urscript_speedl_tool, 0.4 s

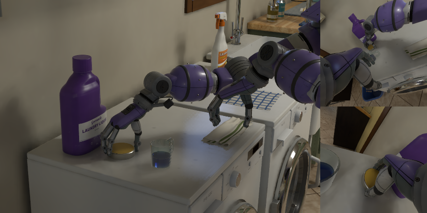R -102 675 1456, -9 99 -5, -88 -10 -47, 76, tips 16 4 124, 21 93 126, 4 96 125, -13 92 122. L 204 542 1361, 0 100 0, 95 0 -32, 63, tips 15 -8 124, 21 -86 125, 4 -86 125, -13 -86 122. Camera 1545, 0 35 94, 100 -1 0

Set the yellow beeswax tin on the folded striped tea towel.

speedl(in_tool([0.000, -0.012, -0.078, 0.00, 0.00, 0.00]), a=5) # right
rq_move(94) # right
set_thumb([0.004, 0.038, -0.010]) # right
set_index([-0.002, -0.022, -0.002]) # right
set_middle([-0.001, -0.012, 0.000]) # right
set_ring([0.000, -0.003, 0.000]) # right
speedl(in_tool([0.000, 0.000, 0.000, 0.00, 0.00, 0.00]), a=5) # left
rq_move(87) # left
set_thumb([0.000, 0.000, 0.000]) # left
set_index([0.000, 0.000, 0.000]) # left
set_middle([0.000, 0.000, 0.000]) # left
set_ring([0.000, 0.000, 0.000]) # left
